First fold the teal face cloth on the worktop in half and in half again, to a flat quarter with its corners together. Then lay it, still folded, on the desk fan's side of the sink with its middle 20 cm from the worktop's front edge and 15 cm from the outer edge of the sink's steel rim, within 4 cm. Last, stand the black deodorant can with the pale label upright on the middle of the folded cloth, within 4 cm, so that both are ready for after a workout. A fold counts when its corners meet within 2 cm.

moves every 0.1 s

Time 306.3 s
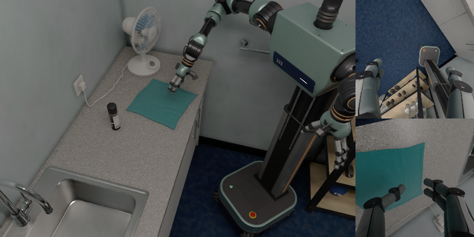C548 R499766537459586470460454421037t500472645i512526647m488526647e565685615 L618694393500600500451500587126t500575645i512426647m488426647e695619387

R514526542516502487500
R517525540516500485500
R521523539514499482500
R525521536512498480500
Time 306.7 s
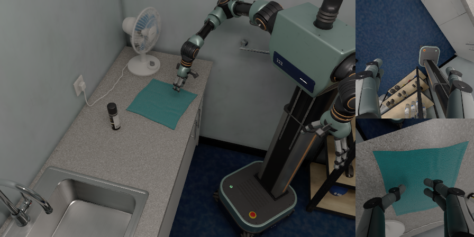C548 R507779557484598494452486413037t500472645i512526647m488526647e568691614 L618694393500600500451500587126t500575645i512426647m488426647e695619387

R526517532510497480500
R524512523507497483500
R517506514504497488500
R508502506
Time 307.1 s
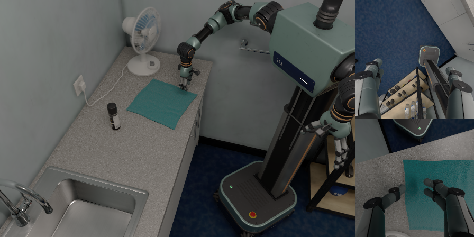C548 R516784566506600502455504411037t500472645i512526647m488526647e571698612 L618694393500600500451500587126t500575645i512426647m488426647e695619387

hold
hold
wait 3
R502498500
hold
